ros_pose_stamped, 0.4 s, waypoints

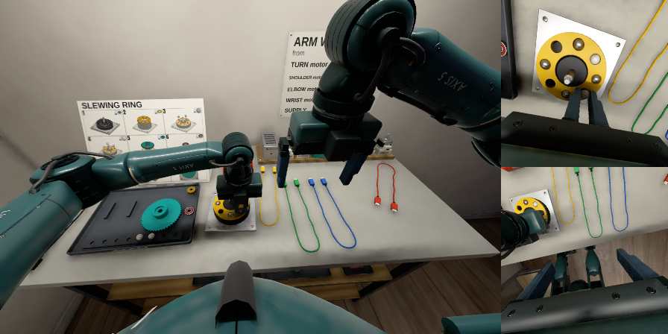R 327 -133 255, 0 0 -100, 0 -100 0, 110. L 409 7 57, 0 0 -100, 4 -100 0, 15. Base. Camera 113 -5 478, 75 -4 -66, -6 -100 0
right_pose: {position: {x: 0.3265, y: -0.1325, z: 0.2554}, orientation: {x: 1.000, y: 0.000, z: 0.000, w: 0.000}}
right_gripper: {position: 0.1100}
left_pose: {position: {x: 0.4090, y: 0.0068, z: 0.0568}, orientation: {x: 1.000, y: 0.018, z: 0.001, w: 0.000}}
left_gripper: {position: 0.0145}
base: {forward: 0.0000, left: 0.0000, turn_left: 0.000}

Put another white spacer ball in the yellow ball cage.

left_pose: {position: {x: 0.4098, y: 0.0069, z: 0.0569}, orientation: {x: 1.000, y: 0.022, z: 0.001, w: 0.000}}
left_gripper: {position: 0.0295}
base: {forward: -0.0004, left: -0.0001, turn_left: 0.000}
